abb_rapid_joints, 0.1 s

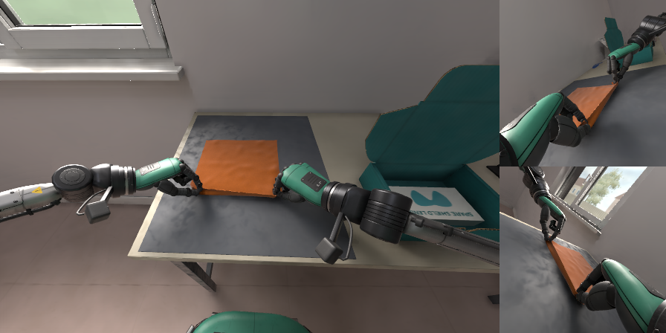R joints 52 67 -63 139 23 -32 43, 441 -45 27, 33 34 -88, 61 64 47, 0, tips 13 42 124, 17 49 125, 6 45 63, -11 43 56, -22 42 51. L joints -44 91 34 128 -45 17 133, 438 162 27, 10 -49 -86, -68 60 -42, 0, tips 17 -42 123, 17 -54 124, 7 -45 63, -10 -43 56, -22 -42 51. Torso joints 160. Base. Head 3 34. Camera 190 5 396, 67 5 -74, 6 -100 -1
T_ROB_R: MoveAbsJ [52.0,67.1,-62.9,139.0,23.5,-32.3,43.1], vmax, fine, tool0;
T_ROB_R: g_MoveTo 0.0;
T_ROB_R: Set_thumb [12.6,41.6,124.4];
T_ROB_R: Set_index [17.0,49.1,124.9];
T_ROB_R: Set_middle [6.2,44.8,62.6];
T_ROB_R: Set_ring [-10.5,42.6,55.8];
T_ROB_R: Set_little [-22.1,42.0,50.9];
T_ROB_L: MoveAbsJ [-43.8,90.9,34.4,128.4,-45.2,16.7,132.9], vmax, fine, tool0;
T_ROB_L: g_MoveTo 0.0;
T_ROB_L: Set_thumb [17.1,-41.8,123.1];
T_ROB_L: Set_index [16.7,-54.2,124.2];
T_ROB_L: Set_middle [6.5,-44.8,62.6];
T_ROB_L: Set_ring [-10.4,-42.6,56.1];
T_ROB_L: Set_little [-22.0,-41.9,51.1];
Set_torso [159.9];
Set_base [0.0,0.0,0.0];
Set_head [3.3,34.0];

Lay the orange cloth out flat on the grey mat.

T_ROB_R: MoveAbsJ [52.1,67.1,-62.9,139.0,23.6,-32.2,43.0], vmax, fine, tool0;
T_ROB_R: Set_thumb [16.1,44.6,120.9];
T_ROB_R: Set_index [17.5,48.1,121.4];
T_ROB_R: Set_middle [6.2,43.8,69.7];
T_ROB_R: Set_ring [-10.0,41.6,61.3];
T_ROB_R: Set_little [-21.1,40.5,53.9];
T_ROB_L: Set_thumb [16.1,-43.2,120.1];
T_ROB_L: Set_index [17.2,-51.2,121.2];
T_ROB_L: Set_middle [6.5,-43.8,70.2];
T_ROB_L: Set_ring [-10.4,-41.1,60.6];
T_ROB_L: Set_little [-21.5,-40.4,54.6];
Set_base [0.1,0.0,0.0];
Set_head [3.4,34.0];
